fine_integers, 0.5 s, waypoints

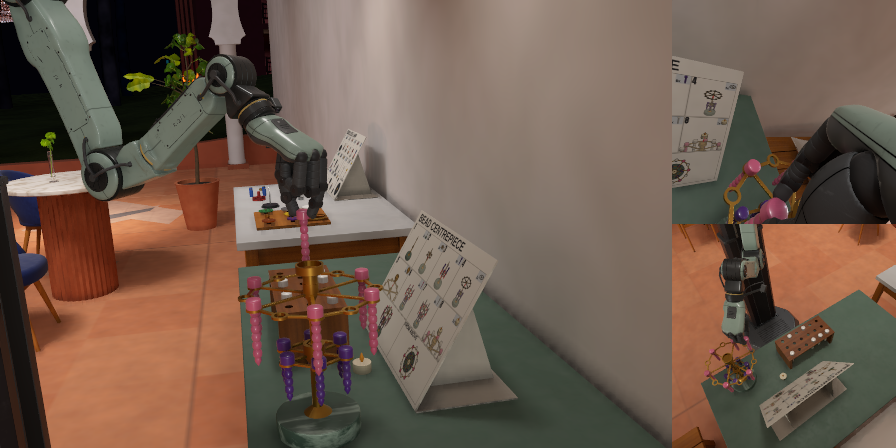R 540 -332 363, 2 -2 -100, 70 -72 3, 9, tips 20 35 149, 21 71 150, 8 53 78, -13 51 69. Camera 400 -1418 594, 17 96 -23, 98 -19 -5
53991,-33205,36262,28889,11709,112,871,1950,3451,14857,2119,7147,15035,804,5317,7840,-1326,5056,6900

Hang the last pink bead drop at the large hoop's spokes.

54000,-33135,32116,28893,11706,113,0,2036,4137,14710,2203,6460,14844,796,5313,7823,-1323,5022,6957
